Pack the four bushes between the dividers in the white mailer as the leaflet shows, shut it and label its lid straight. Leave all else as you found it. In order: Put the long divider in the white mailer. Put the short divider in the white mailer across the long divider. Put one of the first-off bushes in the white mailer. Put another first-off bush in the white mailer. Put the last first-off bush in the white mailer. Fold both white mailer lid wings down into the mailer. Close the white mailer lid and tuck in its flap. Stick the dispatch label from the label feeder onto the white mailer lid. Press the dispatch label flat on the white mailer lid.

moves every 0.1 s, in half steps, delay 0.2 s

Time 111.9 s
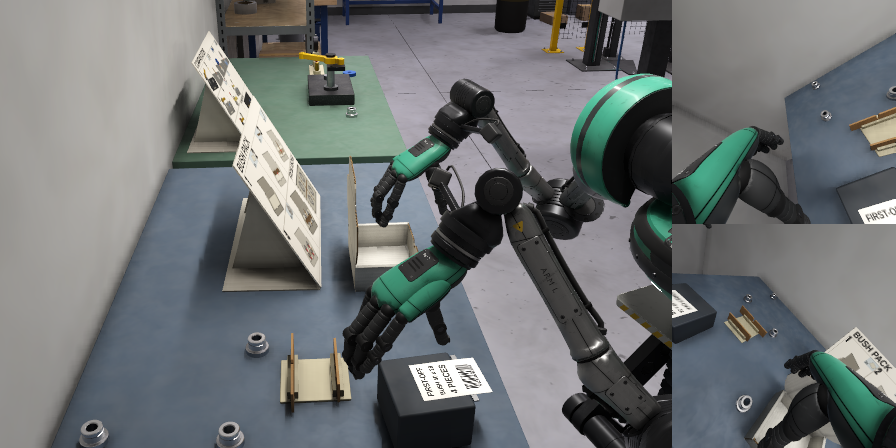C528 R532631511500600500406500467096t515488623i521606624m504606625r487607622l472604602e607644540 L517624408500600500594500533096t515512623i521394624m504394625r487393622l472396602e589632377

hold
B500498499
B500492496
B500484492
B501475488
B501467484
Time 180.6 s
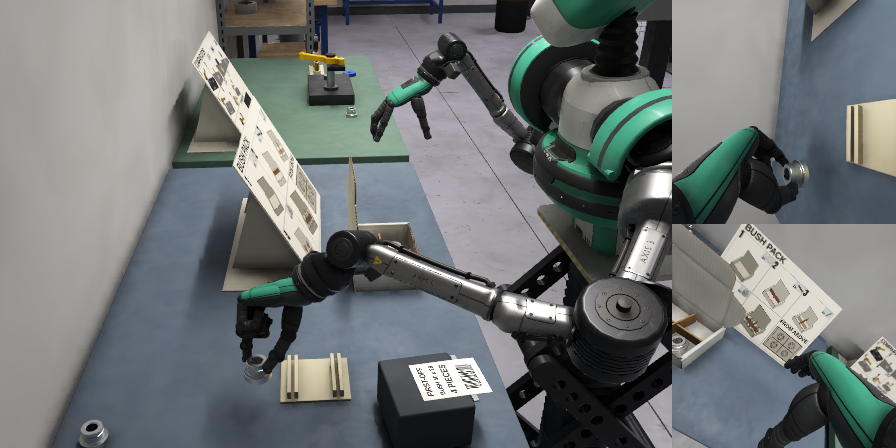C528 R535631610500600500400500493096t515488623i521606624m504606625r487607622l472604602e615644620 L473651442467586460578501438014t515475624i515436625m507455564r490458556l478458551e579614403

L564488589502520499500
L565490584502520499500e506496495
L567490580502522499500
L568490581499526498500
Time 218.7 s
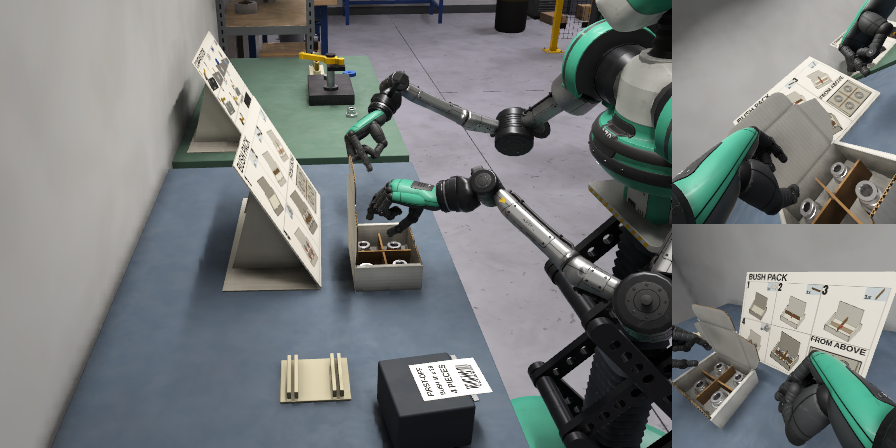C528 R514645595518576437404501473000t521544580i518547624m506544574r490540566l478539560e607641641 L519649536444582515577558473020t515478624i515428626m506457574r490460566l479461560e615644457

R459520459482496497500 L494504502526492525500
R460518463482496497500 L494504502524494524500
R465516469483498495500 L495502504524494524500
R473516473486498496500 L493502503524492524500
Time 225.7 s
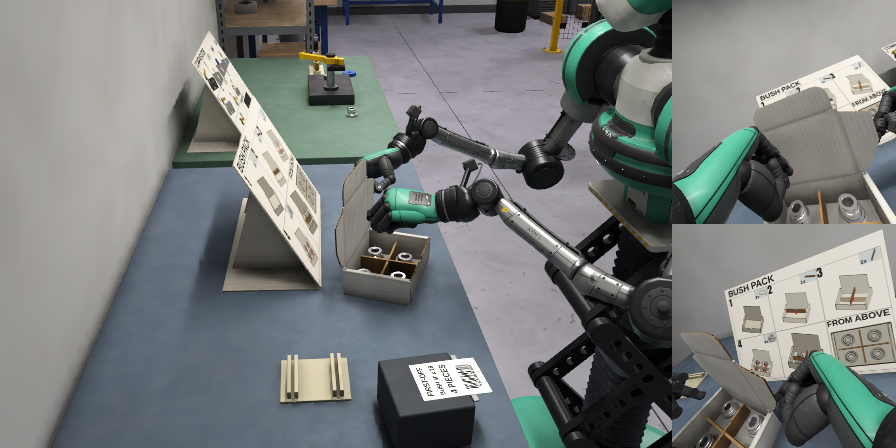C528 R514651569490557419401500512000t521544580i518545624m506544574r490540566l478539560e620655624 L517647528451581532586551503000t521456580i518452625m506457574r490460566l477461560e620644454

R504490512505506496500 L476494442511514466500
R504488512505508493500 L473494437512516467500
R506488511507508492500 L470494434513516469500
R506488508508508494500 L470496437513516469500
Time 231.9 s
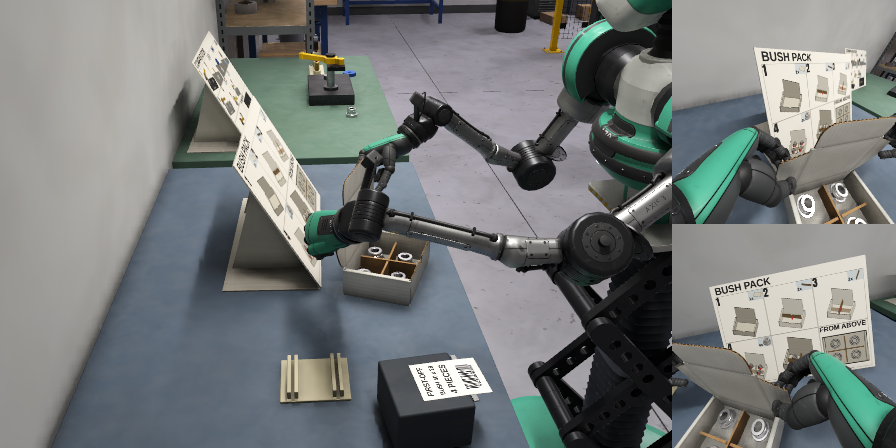C528 R515644564481570432405506531009t515535625i524559625m506560625r490540566l479539560e614654621 L499645513526571566595494469010t515466625i524441626m506441626r490460566l479461560e591621461

Rt500505500i500495500m500495500 Li500505500m500506500
Rt500500499i500495500m500495500 Lt500495500i500506500m500500499
Rt500506498i499498499m500498499r500500499 Lt500499500i500502500m500502499
Rt501514494i498495497m500496496r500500497l500500498 Lt500491497i499504498m500505497r500500499l500500499
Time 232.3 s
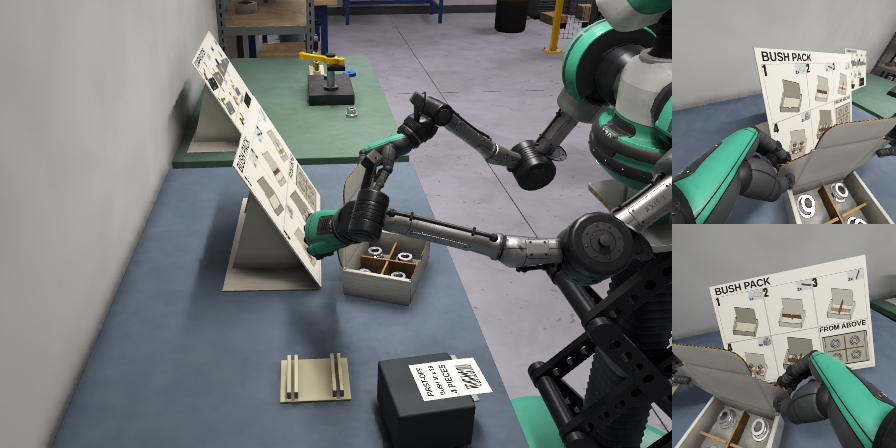C528 R515644564481570431405506531001t515538625i524554626m506555626r490540566l479539560e614654621 L499645513526571566595494469001t516462625i524445626m506446626r490460566l479461560e591621461

Rt502522491i498493496m499493495 Lt501484494i497508496m499510496r500500497l500500497
Rr500500497l501500497 Lt502479491i498508496m499510495l501500497
Rt503519493r500500497 Li498507496r500500497
Rr500500497l501501498 Lr500500497l501499498
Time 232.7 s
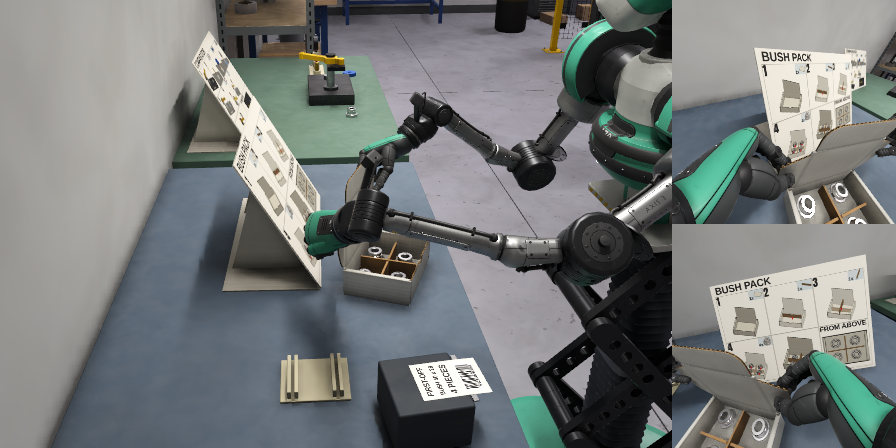C528 R515644564482570431405506531000t515540624i524553625m506554625r490540564l478539558e614654621 L499644513526571566595494469000t515462625i523449626m506448625r490460564l478461558e591621461

Rm500491496r500500497l501500498 Ll501500498
Ri498491496r500500497l500500498 Li498509496r500500497l500500498
Ll500500498
Rr500501497l500500498 Lr500499497l500500498
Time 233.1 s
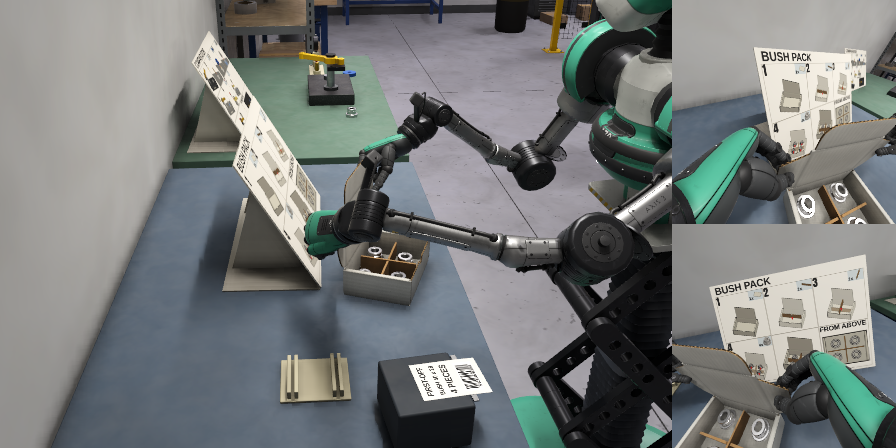C528 R515644564481570432405506532000t515541624i524553625m507554625r490540560l479540554e614654621 L499645513526571566595494469000t515460624i524447626m506448625r490460560l479460555e591621461

hold
R501496502 Lr500499498l500499498
Rr500501499l500501499
hold
Lr500499499l500499499
Rr499501499l500501499
hold
R501498502500498500500 L502498499500498500500i497510496m499509496r499499499
R497496503 L503498500500496500500
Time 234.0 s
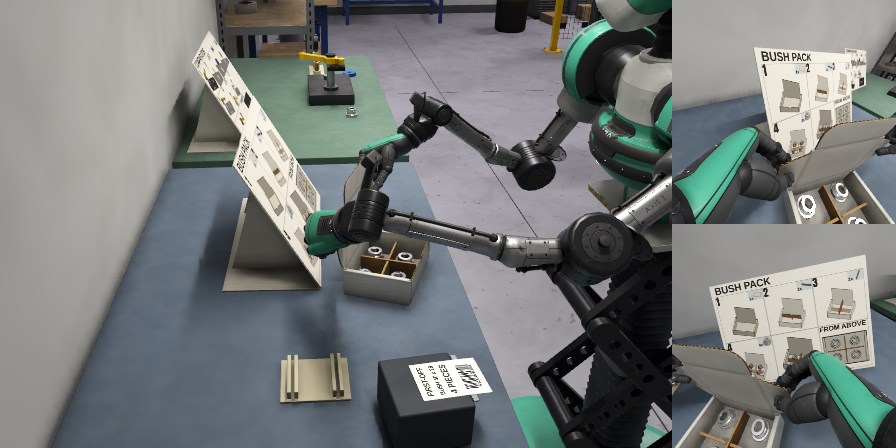C528 R515644564482571432405506531000t515541624i524553625m507554625r490542556l478541552e614654621 L499645513526571566595494469000t515460624i524447626m506448625r490458557l478459551e591621461

R493496503500494500500 L504500499500494500500
R488498504500490500500 L507500497500490500500e516508479
R483498508500486500500 L510500497500488500500
R479498509501484502500 L512500498502484499500
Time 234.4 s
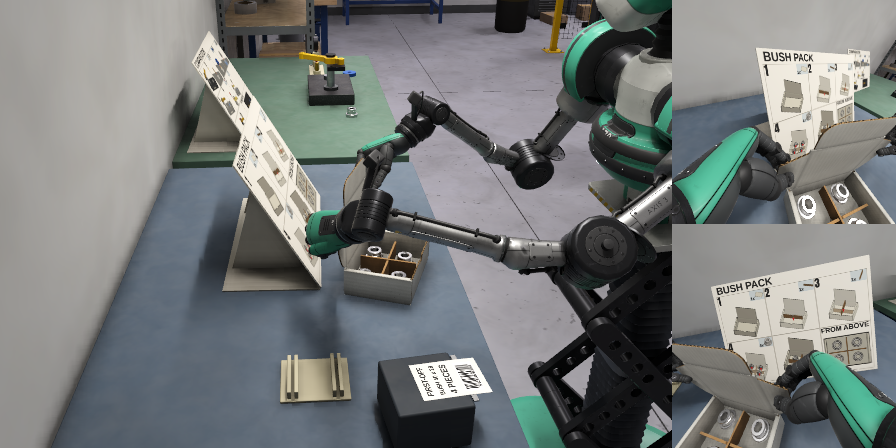C528 R514644565485571431404506527000t515541624i524553625m507554625r490542556l478542551e612653621 L499645513523571567596495473000t515460624i523447626m506447625r489457556l478458551e593622459

R478496510500482503500 L513498497502482499500
R476496509498482501500 L516498497500482500500
R475498507500482500500 L517498496500482500500
R474498506500480500500 L517498496500480500500
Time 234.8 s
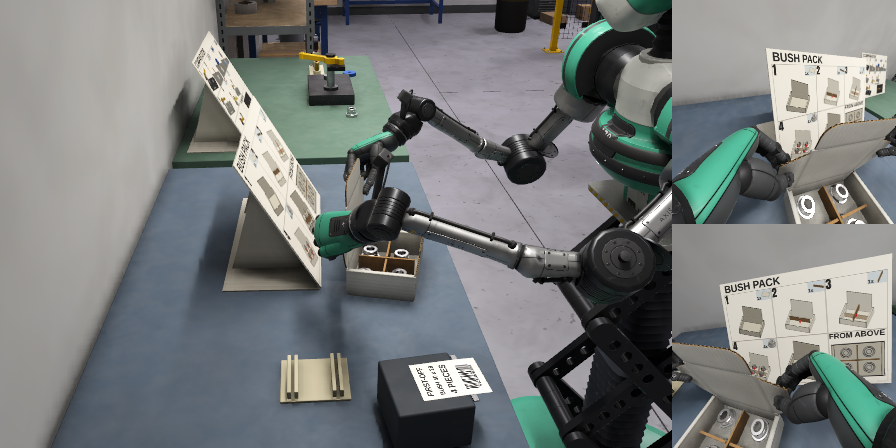C528 R510644566492571430402505517000t516541624i524553625m507554625r490542556l478542551e609651623 L501645513516571569598494483000t515460624i523447626m506447625r489457556l478458551e597625455

R475498504500480500500 L516500497500480500500
R478498505500482500500 L516498500500482500500
R481498505500484500500 L517498502500484500500
R485498504498486501500 L517498502500486500500
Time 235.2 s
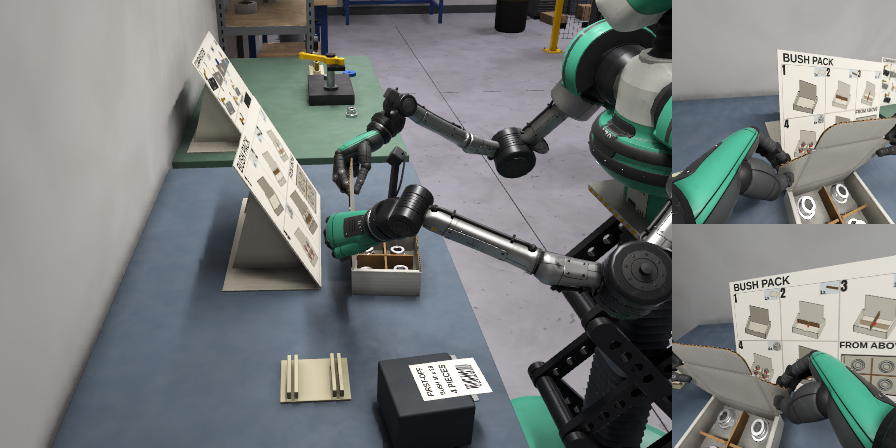C528 R505644566503571429400506502000t516541624i525553625m507554625r490542556l478542551e601647624 L504645513505571570600495498000t515460624i523447626m506447625r489457556l478458551e604627449

R488498504498490501500 L511500501502490499500
R491496502501494502500 L507500499502494499500
L504500499500496500500
R498498501500498500500
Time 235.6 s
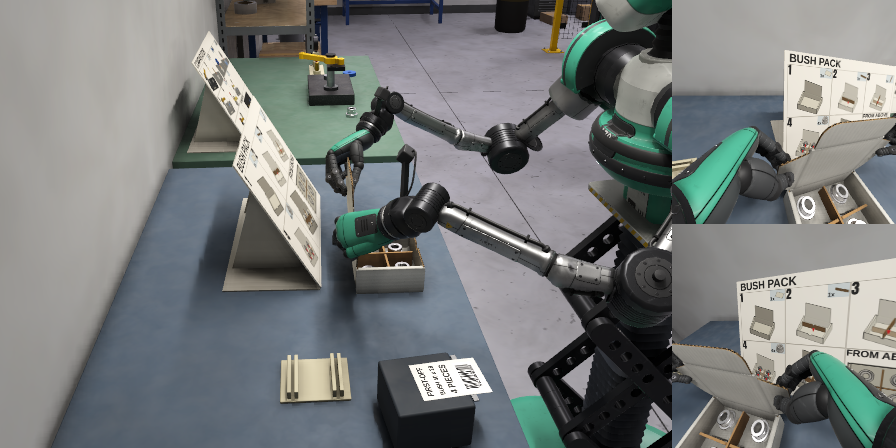C528 R503644567508570429400505494000t516541624i525553625m507554625r490542556l478542551e598645623 L506645513500571571600495506000t515460624i523447626m506447625r489457556l478458551e607628447

hold
hold
R501498502500502500500 L502498499500498500500
R503498503500506500500 L503498500500494500500
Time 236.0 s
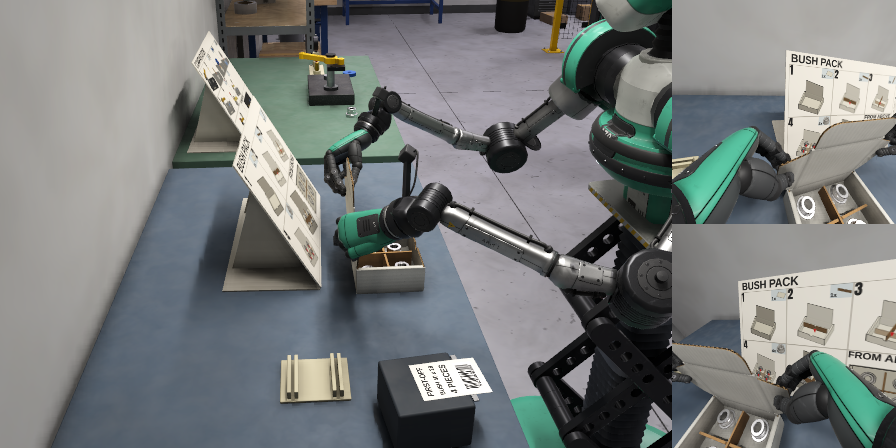C528 R502644567509570429400505493000t516541624i525553625m507554625r490542556l478542551e597644623 L507645513498571571600495507000t515460624i523447626m506447625r489457556l478458551e608628446

R504498502500512500500 L503498500500490500500
R506498501503516500500 L506498501500486500500e508498491
R508498501503520500500 L508498501500480500500
R510498500501522502500 L508498501499476498500
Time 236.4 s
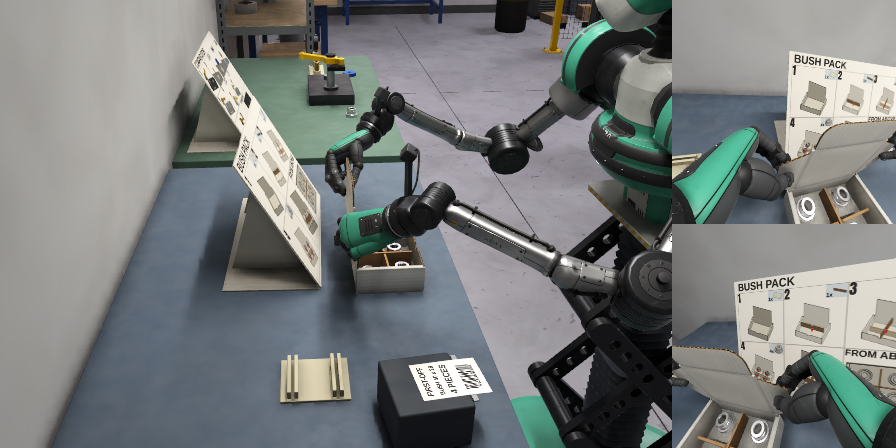C528 R503644567504571429400505500000t516541624i524553625m507554625r490542556l478542551e599645623 L507645513494571570599495514000t515460624i523447626m506447626r489457556l478458551e609629445

R510498500500528500500 L510498502499474498500
R510498500502530499500 L511498501497470500500
R512498498502532499500i497492497m498490494r500501500 L513498503497466500500
R513498497503534500500 L513498503497466500500
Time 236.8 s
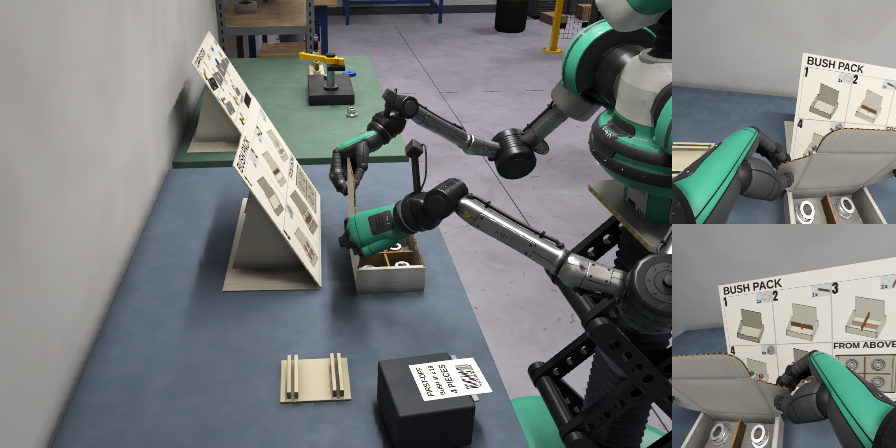C528 R504644567491571431402505519000t515541624i524552625m507555626r490542556l478542551e604649622 L508644513481572567595495532000t515460624i523448625m506446626r489457556l478458551e611630445

R515498496503536500500 L514500504500466500500
R513500494503536500500 L512500506500464500500
R512500496502536499500 L511498507499464498500t503482493i499508496m499512494
R513500494502534499500t506518493i499493497m500487493 L510498510497466500500
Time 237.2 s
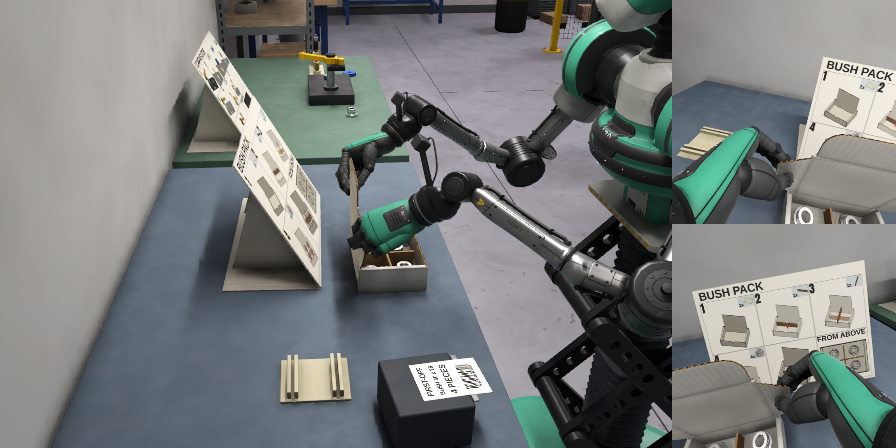C528 R506644566476572435408505540000t514541624i523552625m505556626r490543556l478542551e607651619 L510644514467572561585495552000t514460624i523448625m506445627r489457556l478458551e612633447

R512500493502532499500 L510498510497468500500
R511500491503530500500e498502488 L510498510499470498500t505483493i498506497m500514493e484510528
R510498490503528500500e490496500 L510498512500472500500
R508498491500526500500 L508498514500474500500
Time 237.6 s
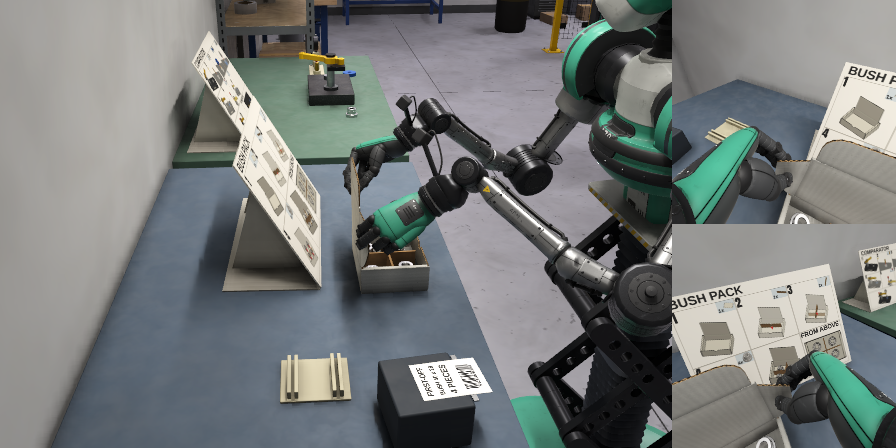C528 R508644566460573445422504563000t514541624i524552625m506557626r490543556l478542551e609654613 L511644514452573548568496573000t513459624i523449625m506444627r489457556l478458551e610638454

R507498489500524500500e492498483 L508498517500476500500i499507497m497516492
R508498488502520499500e488494489 L507498515499480498500
R507498487502518499500e483492495 L505498516499482498500t506485494m495517490
R507500487500516500500t506516493m499486492e483492495 L505498516500484500500
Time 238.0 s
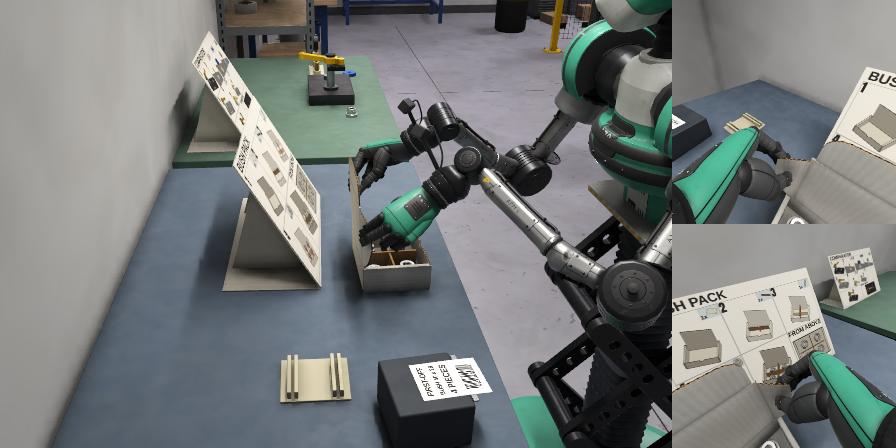C528 R509644565450573454434503575000t514542624i524553625m506557626r490543556l478542551e608654612 L513644515444574539554497584000t513458623i524448625m510444627r489457556l478458551e608640460

R504500486500514500500 L504500515500486500500
R504498489502512499500e485492497 L503500513499488498500t508485494m499516492
R504498489502508499500i497490496e484490503 L503500510499490498500
R502498493500506500500e485490507 L503502510499494498500t509483494m502513493
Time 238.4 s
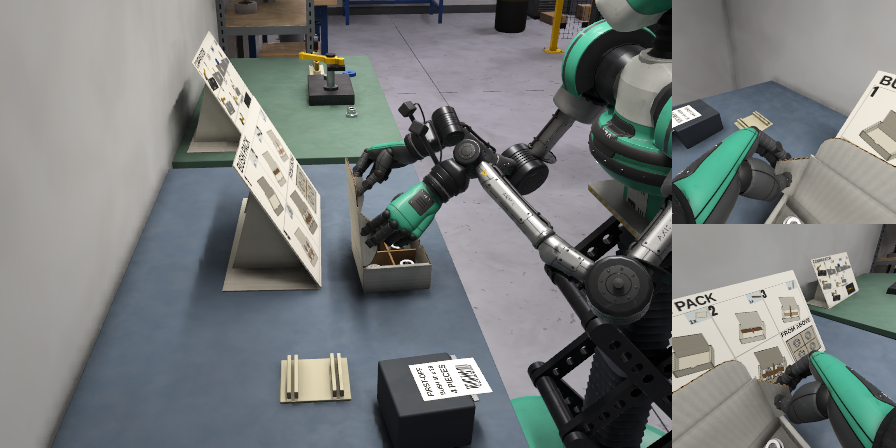C528 R509644564446574460443503582000t515542624i524554625m507555625r490543556l478542551e606653611 L513644516440574532545497589000t512459623i524448625m504445626r489457556l478458551e606640463

R502500493499504498500 L501502507500496500500m504510495
L501502507
R502500496502500499500 L499502506i497509496m500512493
R502500496
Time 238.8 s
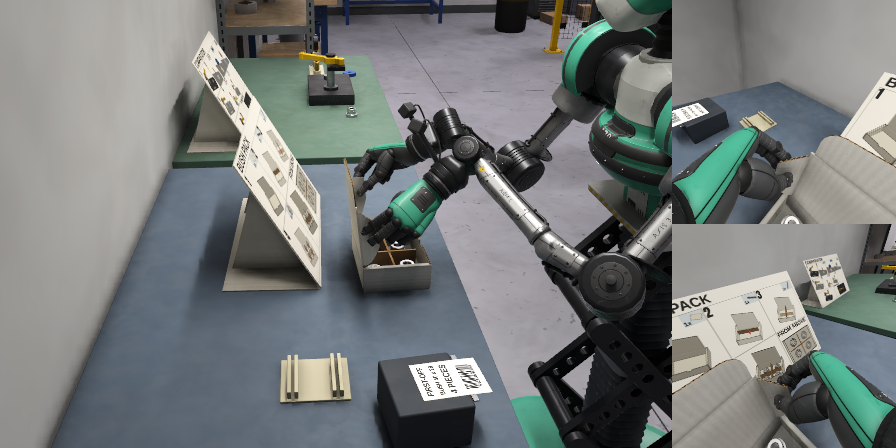C528 R510644563444574463447503585000t516542624i524554625m507555624r490543556l478542551e603651611 L513644517439574529540498592000t514459624i524447625m505446626r489457556l478458551e604641466

Rm498489495
hold
Rt503512496i498492497m499491496 Lt506487495i498507497m501510495
Rt501504499i499497499m500497499 Lt502496499i500502499m501503499
Rt500499500i500501500m501500500 Lt500501500i500499500m500499500
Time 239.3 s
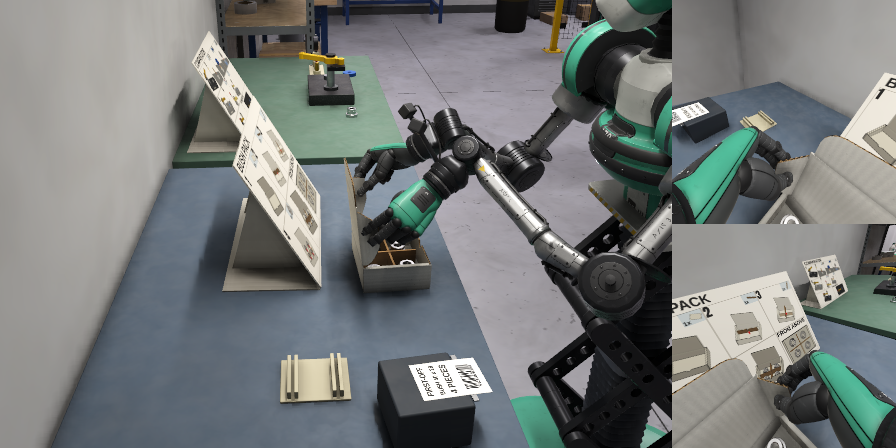C528 R510644563443574463448502585000t516541624i524554625m506555625r490543556l478542551e603651611 L513644517439573529540498592000t513459624i523447625m504446626r489457556l478458551e604641467

Rt500499500i500501500m501501500 Lt500502500i500499500m499499500
Rt501498500i500502500m501502499 Lt501502500i500499500m499499499
Rt501498500i500502500m500502499 Lt501503500i500498500m499499499
Rt500494500i500506500m500504499r500499501l500499501 L500500503499500498500t501506500i500494500m500496499r500501501l500501501
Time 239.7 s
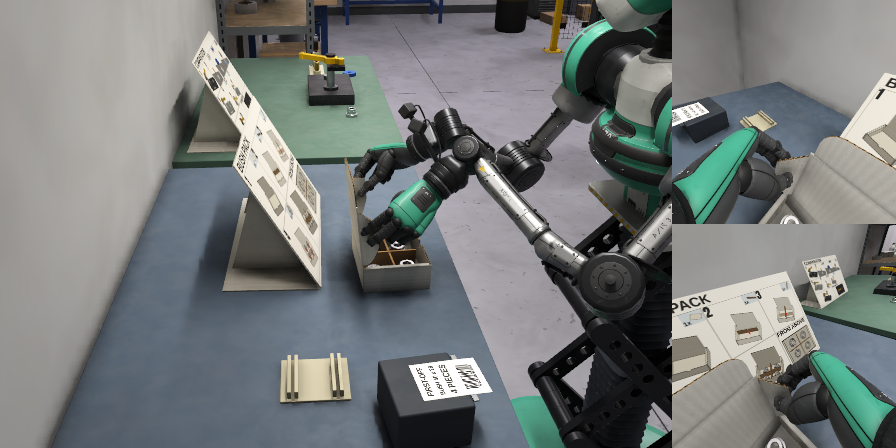C528 R510643563443574463447502585002t515540624i524556626m507557626r490543556l478542551e603651611 L513644518439573529540498592002t513461624i523445625m504442627r489457556l478458551e604641467

Rt500488500i500511500m500510499r500500503l500500503 Lt501512500i500489500m501490498r501503503l500500503
Rt499483500i500515500m499517499r500499504l500499503 L501500502t501516501i500485500m501484498r500502506l500501503
Rt500481501i500517500m499521499r500497504l501497504 Lt501518501i500482500m502481498l501502506
Rt500486500i500513500m499514500r500497504l501498505 Lt500513500i500486500m502488500r500500503
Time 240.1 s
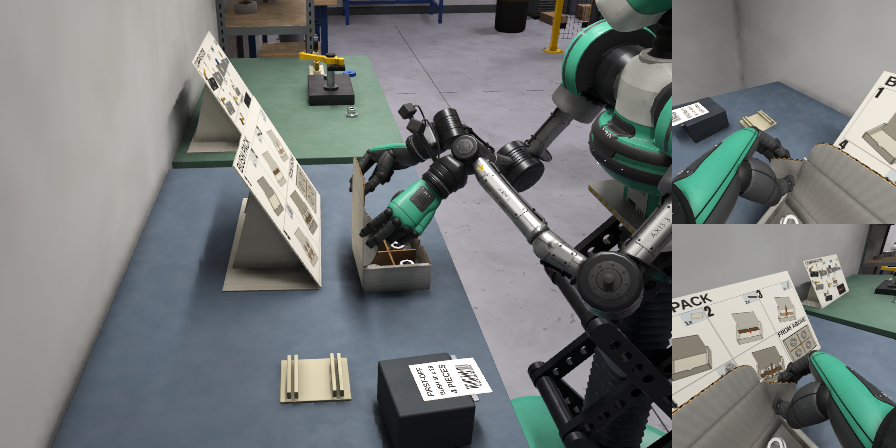C528 R510644563444574463447502585014t516534624i524562626m507564625r490542557l478541552e603651611 L513644518439574528540498592013t514467624i523440625m504437626r490459557l478459552e604641467

Rt500492500m500504501r500498504l500500503 Lt500508500m501495501r500500502l500500503
Rm500497501r500500502l500501503 Lm500500501r500500502l501500502
Rr500500502 Lr500500502
Lm500501500r500500502l501500501
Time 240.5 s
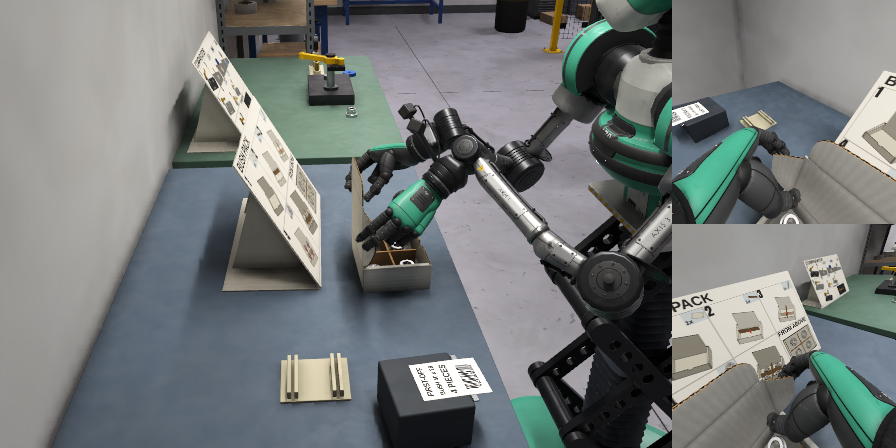C528 R510644563444574463447502585051t515516624i524579626m506583625r490539563l478539558e603651611 L513644518439574529540498592049t515484624i524421625m506419625r490460562l478461558e604641467

Rr500500502 Lr500500502l500500501
R500498500498498501500r500501501 L502500499501502502500
R501500502494490502500r500501501 L504500499505508503500
R502500506491482505500 L509500498509514505500
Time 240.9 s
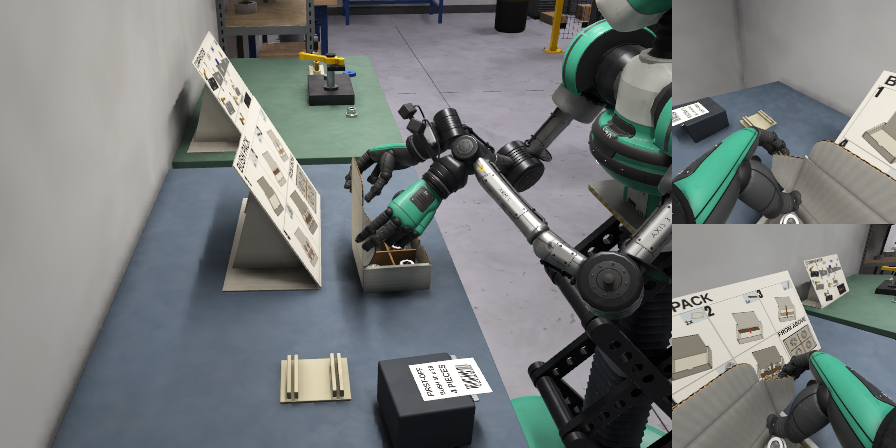C528 R510644563444574463447502585050t515514624i524580626m506579625r490539565l478540559e603651611 L513644518439574529540498591050t515486625i524421625m506420625r490460565l479461559e604641467

R505500509489476506500 L510498497511518507500
R506498508487472506500 L512498498512522508500
R505500506485472507500 L512498498513522510500
R503500507485472507500 L512500498513522510500
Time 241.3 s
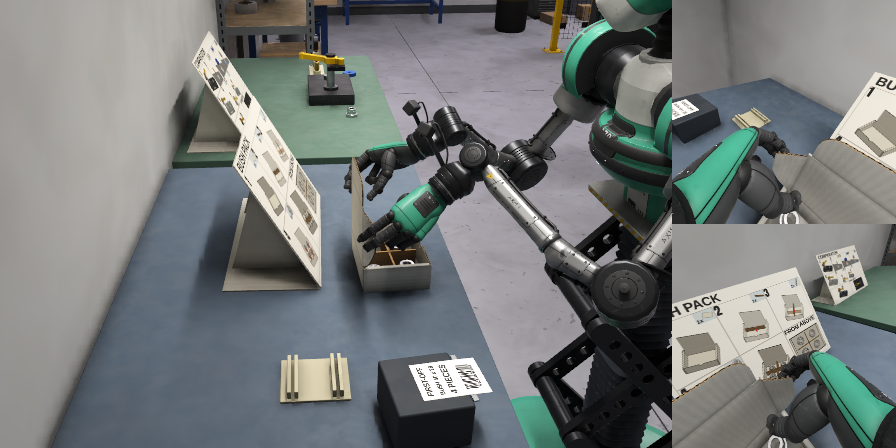C528 R511643563449569449434506575050t515514624i524580626m506579625r490540566l478540559e608653618 L515644518440569541552494585050t515486625i524421625m506421625r490460566l479461560e610642461

R503500507487474506500e525496547 L510500500510520510500e531494459
R505500509489476506500 L509498498509518508500
R504500505493486503500 L506498498507512505500
hold
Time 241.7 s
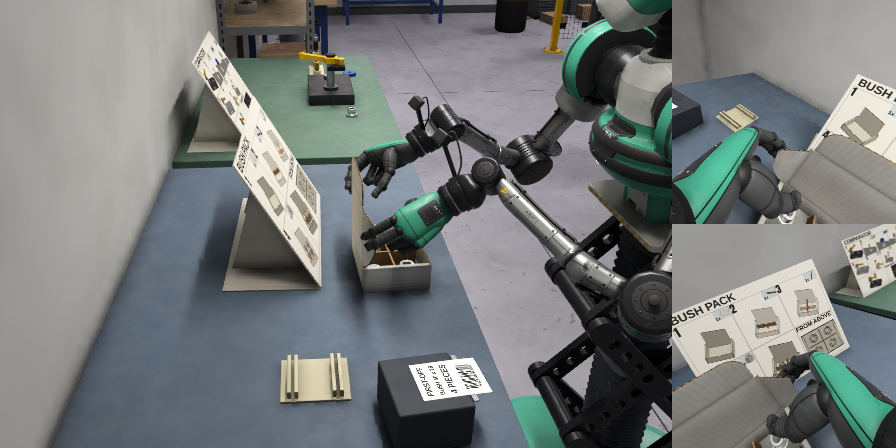C528 R512643564457561434421509560050t515514624i524580626m506579625r490540566l478540559e613652627 L517644518443561555564491577050t515486625i524421625m506420625r490460566l479461560e616641453

hold
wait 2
R501498502 L501500502
R504498502500498503500 L503500503
R507500502 L505500503500500503500
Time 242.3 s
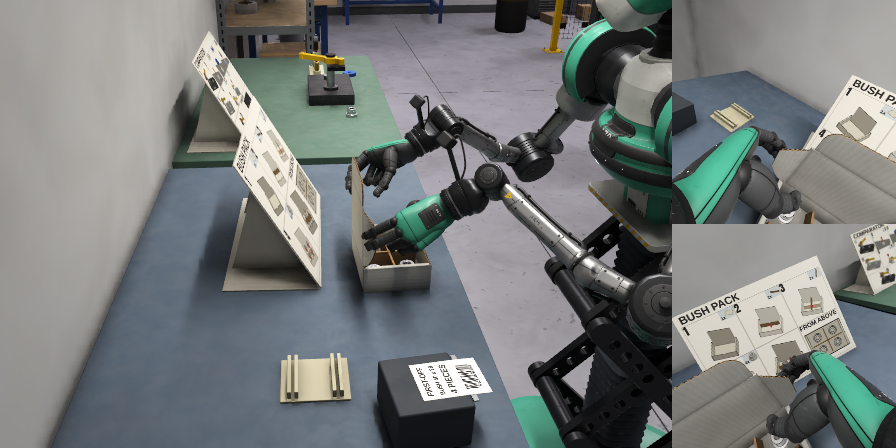C528 R512643564458560432419510558050t515514624i524580626m506579625r490540566l478540559e614652628 L518644518444560557565490575050t515486625i524421625m506420625r490460566l479461560e618641452

R508500501 L508500504
R510498500 L510500502
R512498498500500503500 L511500504
R513500497 L514500504500500503500m501502500
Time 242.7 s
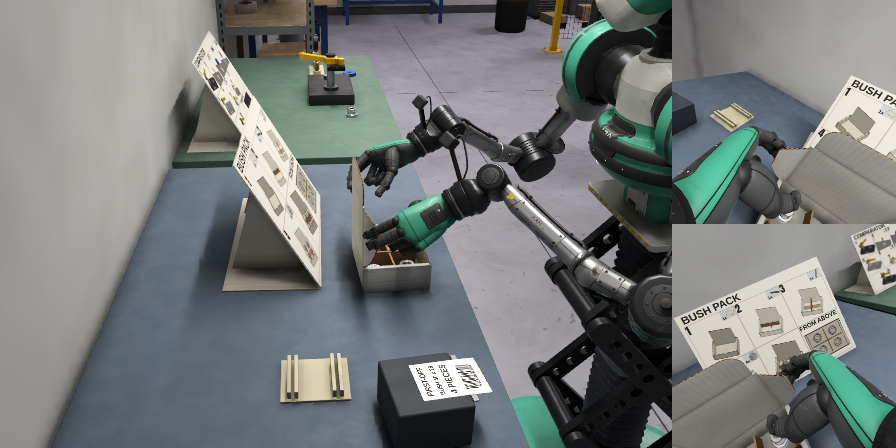C528 R513643565458559431419509558050t515514624i524580626m506579625r490540566l478540559e615652628 L519644519443559557566491575050t515486625i524421625m506420625r490460566l479461560e618642451

R513500497 L515500506
R515498496500500503500 L513500510
R517498492 L512498511m500503499
R518498491 L511498514500500503500
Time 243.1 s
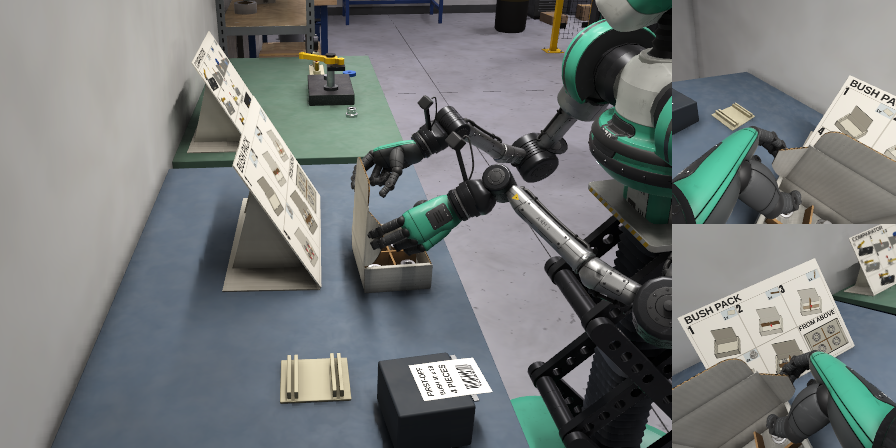C528 R516643564457559431419508558051t515514624i524580626m506580625r490540566l478540559e618653629 L521644520442558557566492575051t515486625i524421625m507419626r490460566l479461560e620642451

R515498490498500501500 L511498514
R514498489m500498500 L511500514m499502500
R513498487500500503500 L511500517
R511500486 L508502517500500503500
